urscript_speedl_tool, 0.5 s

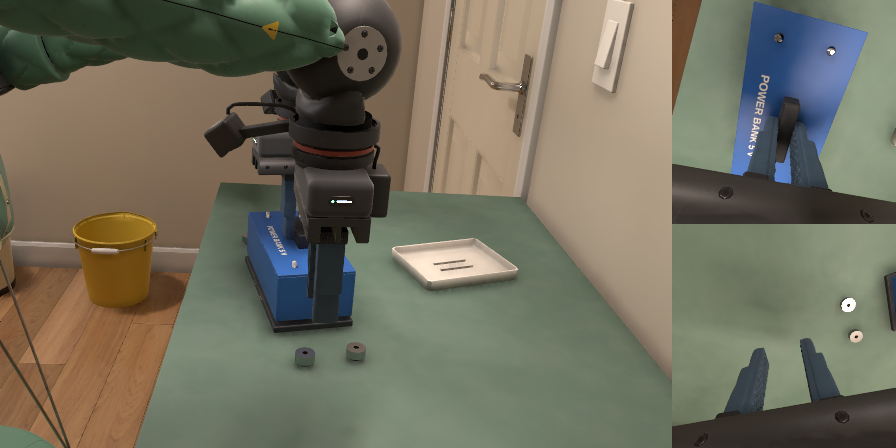R 8 283 537, 0 100 1, -14 -1 99, 32. L -22 328 793, -1 100 0, 96 1 28, 13. Camera 416, 3 38 93, 100 -7 0

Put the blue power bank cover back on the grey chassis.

speedl(in_tool([0.000, 0.000, 0.000, 0.00, 0.00, 0.00]), a=5) # right
rq_move(181) # right
speedl(in_tool([0.000, 0.000, 0.012, 0.00, 0.00, 0.00]), a=5) # left
rq_move(254) # left
